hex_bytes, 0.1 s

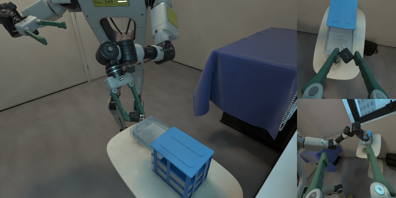R -436 155 806, 94 20 -29, -34 30 -89, 124. L -71 404 511, 37 82 -43, -76 0 -65, 49. Camera 1324, -2 55 84, 100 3 0

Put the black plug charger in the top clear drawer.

8008007FF80080080000088F7A58798147FD7D9AF3
